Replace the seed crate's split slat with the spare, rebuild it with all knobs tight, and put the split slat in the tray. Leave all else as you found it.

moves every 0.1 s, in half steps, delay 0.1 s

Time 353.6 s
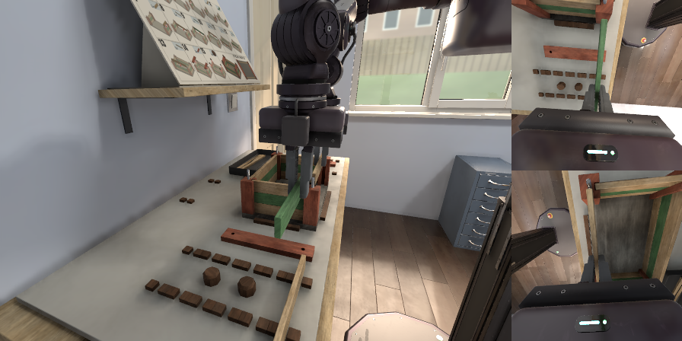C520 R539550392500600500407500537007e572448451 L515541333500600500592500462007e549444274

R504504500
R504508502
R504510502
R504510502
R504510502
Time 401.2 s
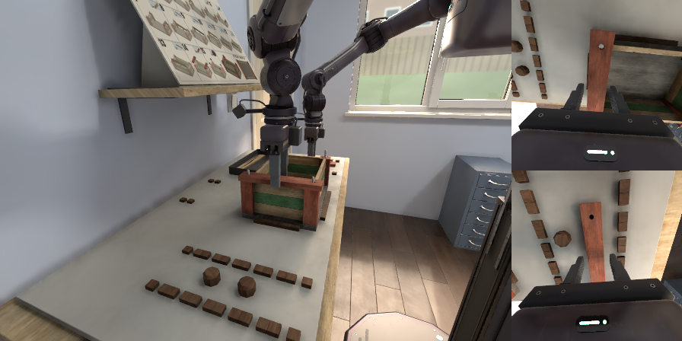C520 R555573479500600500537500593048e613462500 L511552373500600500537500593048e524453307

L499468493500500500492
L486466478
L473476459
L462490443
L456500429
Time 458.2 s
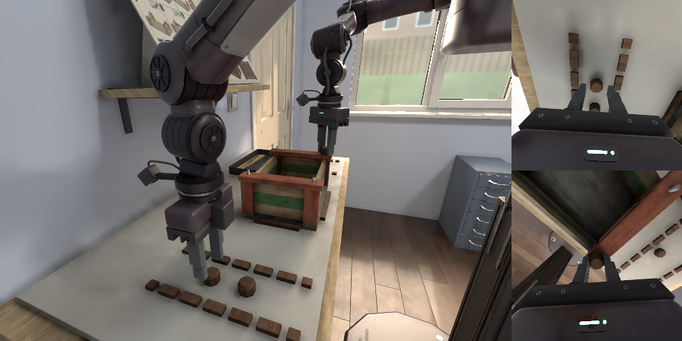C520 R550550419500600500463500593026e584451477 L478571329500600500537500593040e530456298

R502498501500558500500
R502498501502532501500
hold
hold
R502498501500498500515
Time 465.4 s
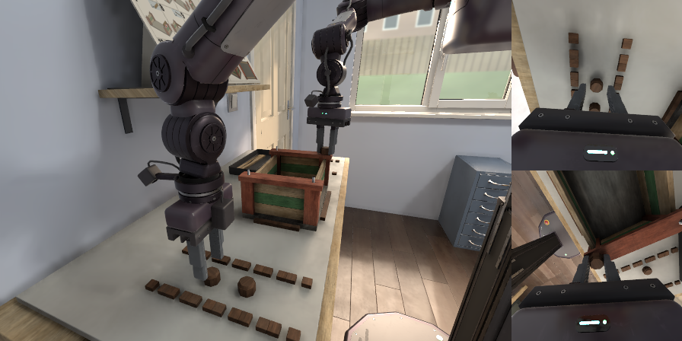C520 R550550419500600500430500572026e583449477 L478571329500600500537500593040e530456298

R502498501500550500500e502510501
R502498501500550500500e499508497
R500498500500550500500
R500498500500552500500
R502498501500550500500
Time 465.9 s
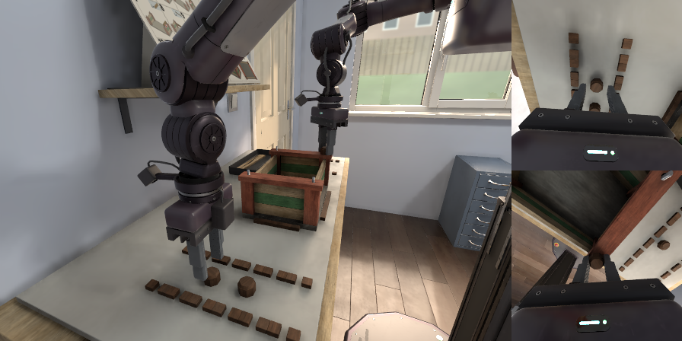C520 R550550419500600500472500596026e584452478 L478571329500600500537500593040e530456298

R501498503500540500500
R499496502500528500500
R501496503500516500500
R504500502500496500500
hold
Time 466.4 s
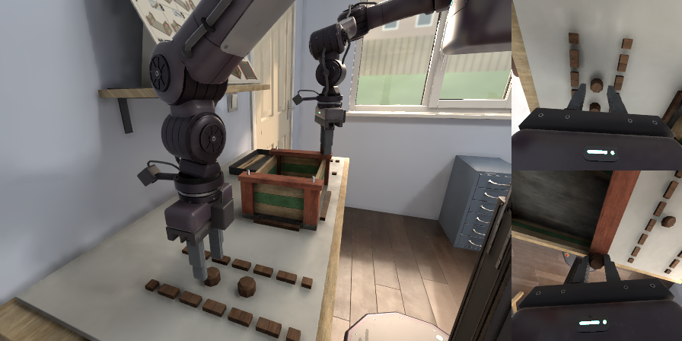C520 R550550419501600500498500600026e585455478 L478571329500600500537500593040e530456298

hold
hold
hold
R504496502500502500500
R504496502500508500500
R504496502500512500500
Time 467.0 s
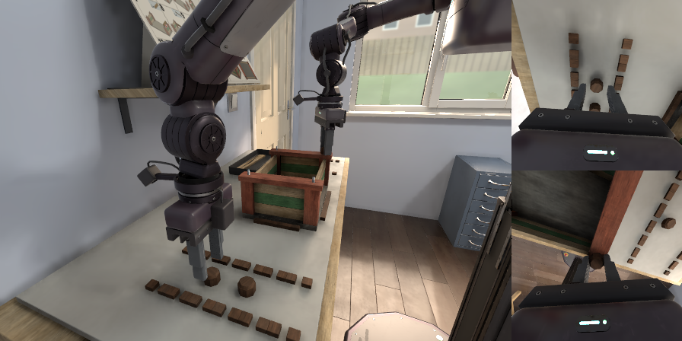C520 R551550419500600500497500600026e585455478 L478571329500600500537500593040e530456298

R504496502500512500500
R504496502500508500500
hold
hold
R502496501500510500500
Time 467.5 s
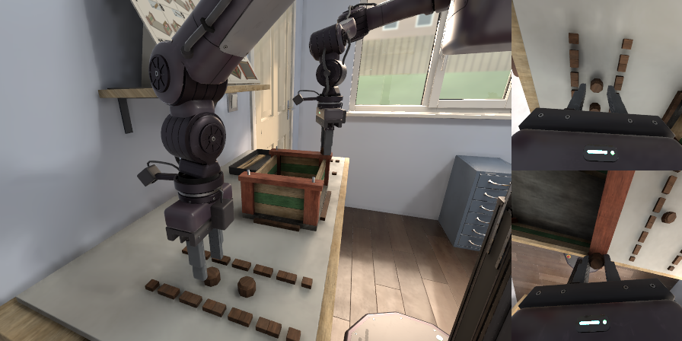C520 R551550419500600500504500600026e585456479 L478571329500600500537500593040e530456298

R502496501500518500500
R502496501500520500500
R504496502500518500500
R504496502500512500500
hold
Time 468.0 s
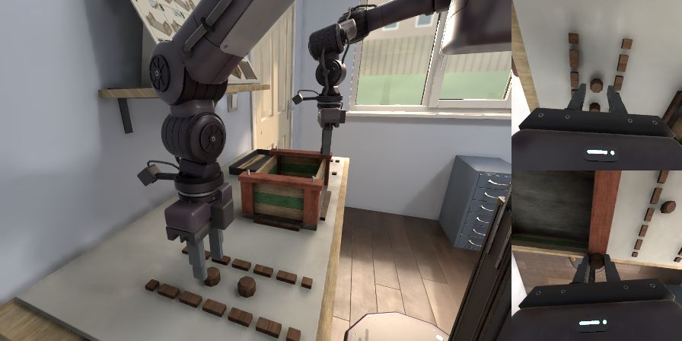C520 R550550419501600500518500598026e586457479 L478571329500600500537500593040e530456298

hold
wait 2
R504498502499506502500
R504498502501512503500
R504496502500514500500
R504496502500514500500
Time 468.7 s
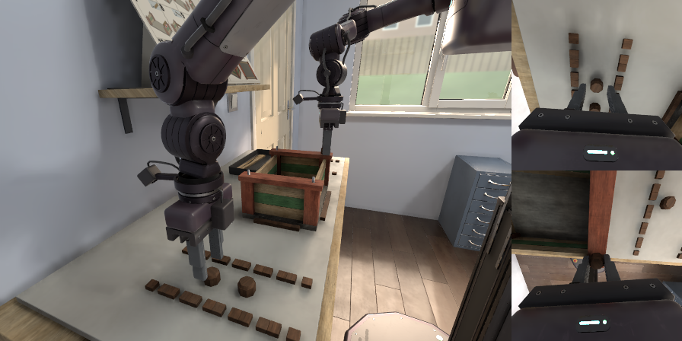C520 R551550419500600500523500597026e586457479 L478571329500600500537500593040e530456298

hold
hold
hold
R503496503500502500514
hold
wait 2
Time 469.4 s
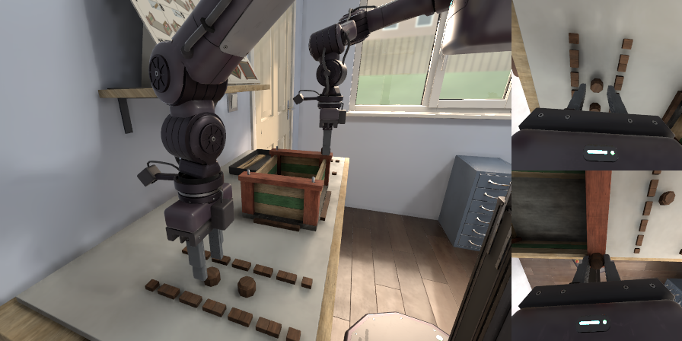C520 R551550419500600500527500596031e586458479 L478571329500600500537500593040e530456298

hold
hold
hold
hold
hold
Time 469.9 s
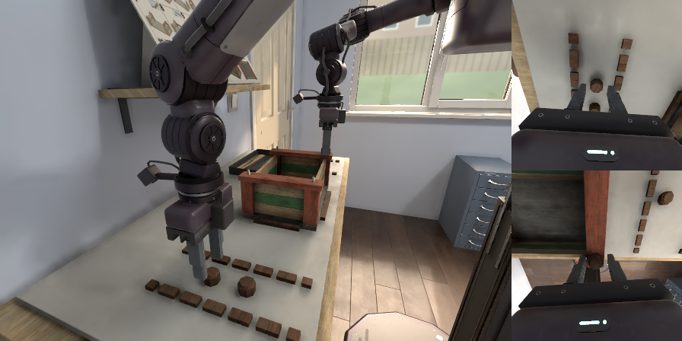C520 R551550419500600500527500596040e586458479 L478571329500600500537500593040e530456298

hold
R503492499
R502484501e495486497
R501474503e492470498
R502470505500496500500e493460501
R500474515500488500500e499466506
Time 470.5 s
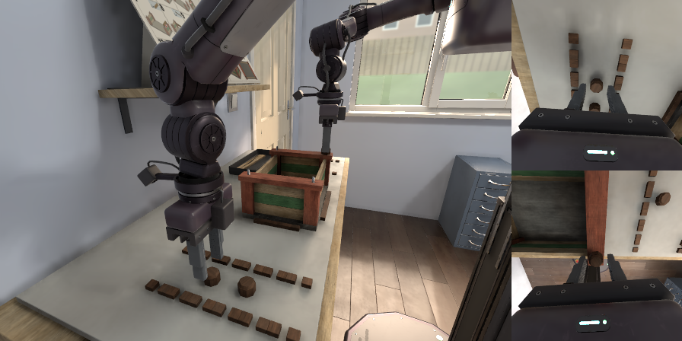C520 R550547419500600500527500596040e586454479 L478571329500600500537500593040e530456298

R497484530500480500500e508478512
R495492540500474500500
R493498543500468500500
R492502545500466500500
R493502543500466500500
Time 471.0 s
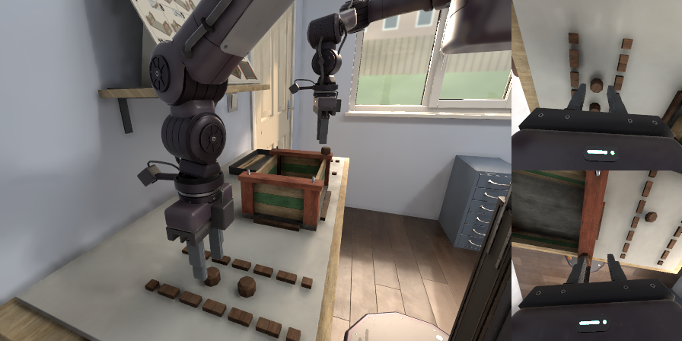C520 R549543427500600500507500600040e588448483 L478571329500600500537500593040e530456298

R493500543500466500500
R492500545499466502500
R492502545499466502500
R492502545500466500500
R492506545500466500500
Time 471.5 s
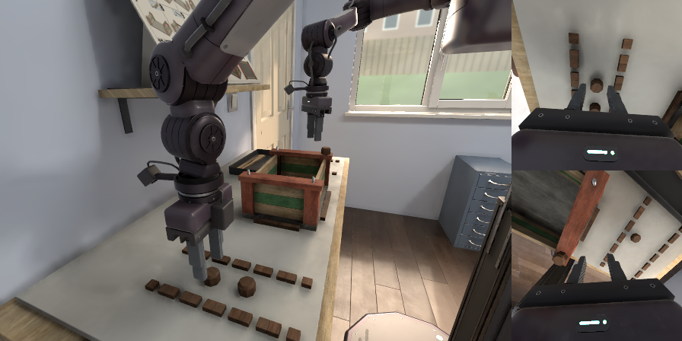C520 R546544439500600500474500597040e592445489 L478571329500600500537500593040e530456298

R491510542500466500500
R493516539500466500500
R496522538502466501500
R494526537499466502500
R496526538500466500500
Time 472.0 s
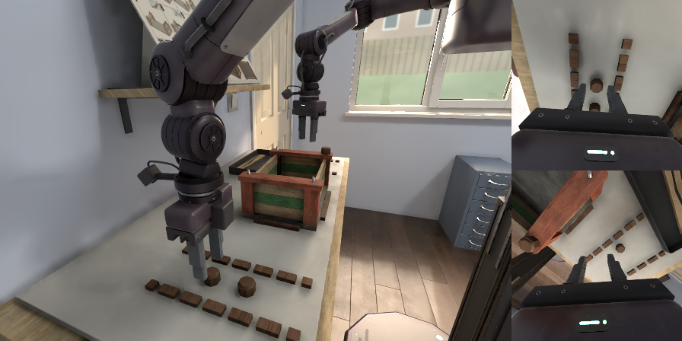C520 R543548450500600500444500583040e595444491 L478571329500600500537500593040e530456298

R496526538500466500500
R495526535499466502500
R497526536500466500500
R497524536502466501500
R497526536501468503500
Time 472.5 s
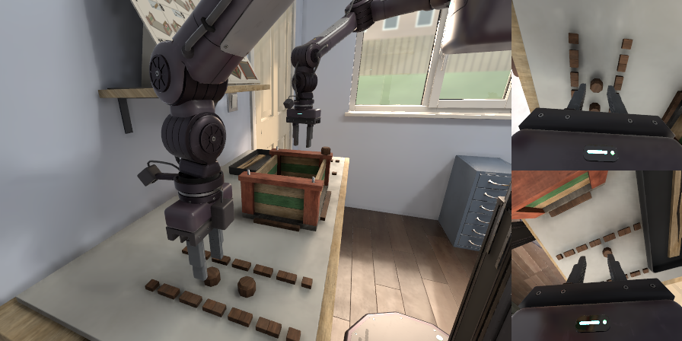C520 R541556461501600500420501560040e595445491 L478571329500600500537500593040e530456298

R497528534499470502500
R498530528500474500500
R497532521500480500500
R499536511
R503538503500498500500
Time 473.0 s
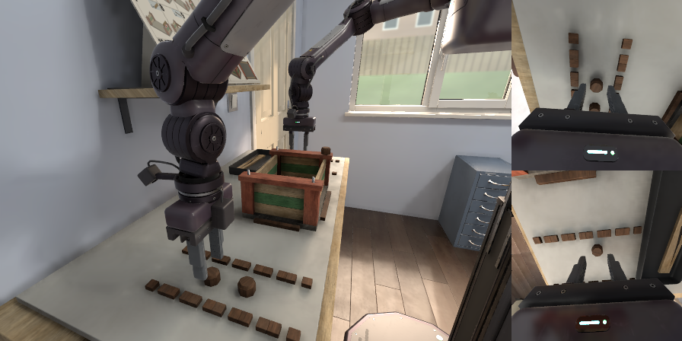C520 R539564469500600500407500537040e594448490 L478571329500600500537500593040e530456298

R504538502e486522483
R504534500
R502524501
R502516501
R504508502
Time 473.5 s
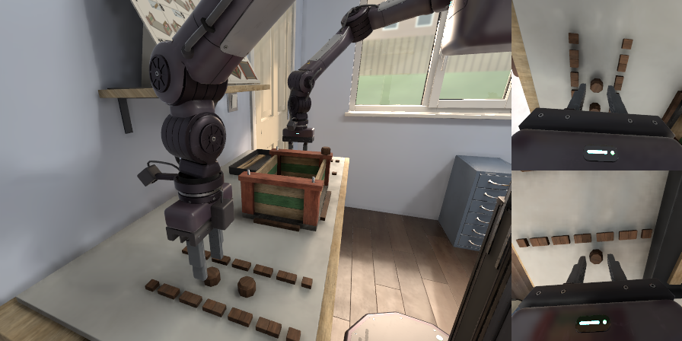C520 R539574469500600500407501537040e592454487 L478571329500600500537500593040e530456297

hold
hold
R504504500
R506508501
R506510501
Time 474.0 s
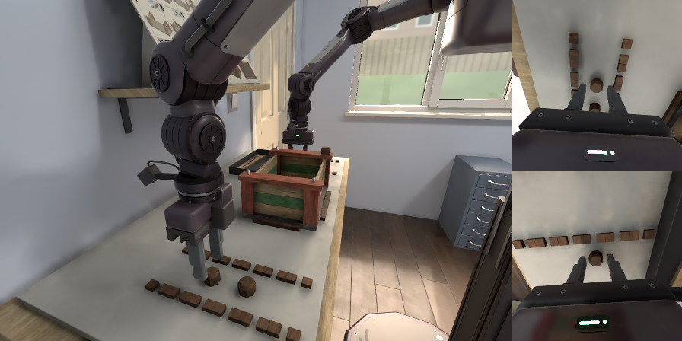C520 R539576469500600500407500537040e592455487 L478571329500600500537500593040e530456297

R504508500
hold
hold
R502498501500500500460
hold
hold
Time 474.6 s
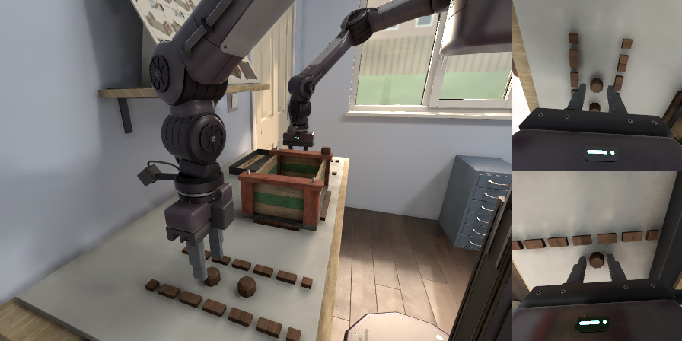C520 R539577469501600500407501537040e592456486 L478571329500600500537500593040e530456297

hold
hold
hold
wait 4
R504490502
R504478502
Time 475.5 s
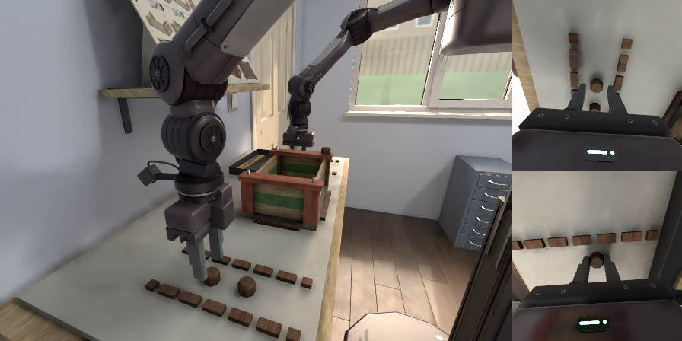C520 R539577469501600500407501537026e592456486 L478571329500600500537500593040e530456297

R501462498
R499448493500498500500
R489440482500494500500
R482436467500490500500e482462487
R475432453500486500500
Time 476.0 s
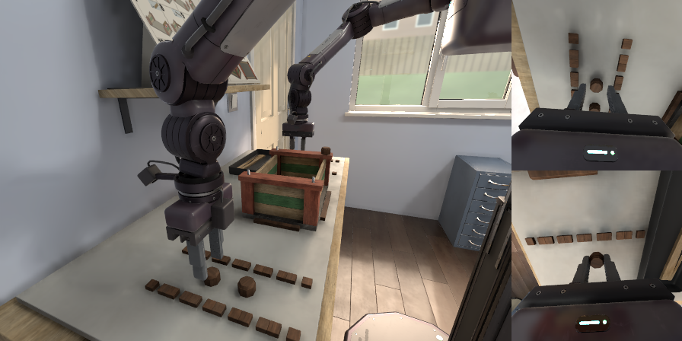C520 R538566467500600500406500535026e593450488 L478571329500600500537500593040e530456297

R470430446500484500500
R467432443500484500500
R467436443500484500500
R469450444500482500500
R468466446500482500500
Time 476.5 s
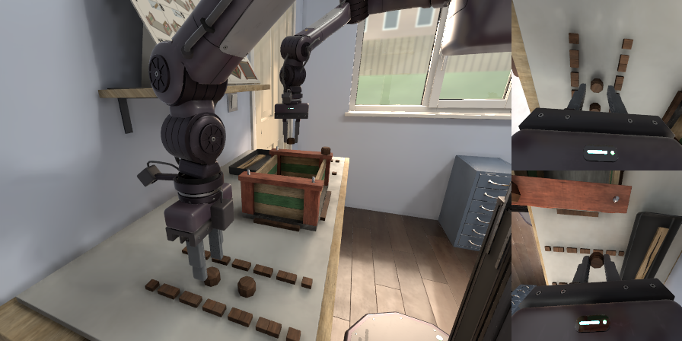C520 R529548452500600500402500521026e586440482 L478571329500600500537500593040e530456297

R465484447500482500500e462496443
R464494448500482500500e463502441
R467498452499484502500e468508441
R472500456499486502500
R481502469499488502500
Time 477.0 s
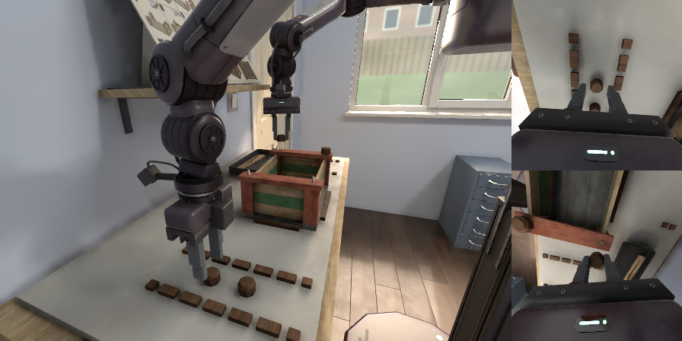C520 R519544438500600500400500504026e577438468 L478571329500600500537500593040e530456298

R492506483
R500506496500498500500
R504506500
hold
hold
